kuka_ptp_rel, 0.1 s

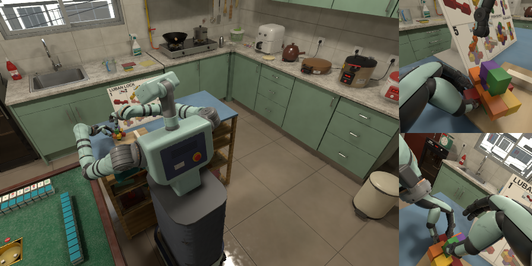R joints 87 10 -57 89 57 -104 120, 531 173 142, 22 30 -93, 97 3 24, 58, tips 13 4 104, 18 74 105, 4 75 105. L joints 46 35 -3 78 114 -99 34, 569 189 47, -35 -61 -71, -87 48 1, 16, tips 13 -23 104, 20 -51 105, 4 -52 105. Torso joints 206. Base. Camera -668 349 927, 65 -44 -62, -57 -82 -1

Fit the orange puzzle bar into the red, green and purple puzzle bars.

R: PTP_REL {A1 -0.91, A2 -1.38, A3 1.11, A4 -1.30, A5 -0.09, A6 -3.03, A7 5.24}
R: GRIP(57.9)
L: GRIP(0.5)
